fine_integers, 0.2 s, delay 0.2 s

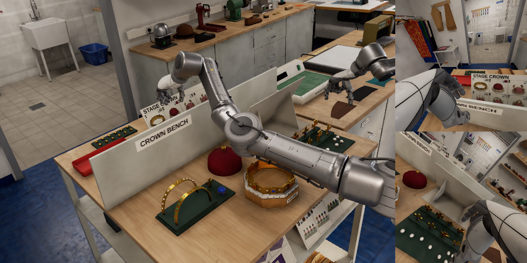R 541 -357 1129, 0 0 -100, 100 0 0, 59, tips 10 -2 134, 16 101 136, 7 47 80, -11 43 71. L 929 201 1249, 23 -34 -91, -85 -52 -2, 38, tips 14 -24 134, 25 -77 135, 6 -78 135, -11 -79 131. Base. Camera -81 898 1797, 68 -53 -50, -66 -74 -11
54102,-35679,112939,-22167,-22209,21,5934,1000,-170,13426,1644,10056,13600,667,4711,8036,-1061,4335,7122,92910,20064,124949,25269,-14277,5492,3761,1416,-2363,13394,2460,-7729,13526,639,-7760,13517,-1118,-7852,13132,0,0,0

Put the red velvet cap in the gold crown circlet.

54097,-35695,112928,-22167,-22208,20,3707,1307,1383,13421,1645,8397,13585,646,4656,7997,-1026,4355,7120,90595,15398,117990,24010,-17547,4042,3755,1409,-2420,13396,2458,-7745,13529,636,-7730,13531,-1121,-7848,13135,2,-5,-1
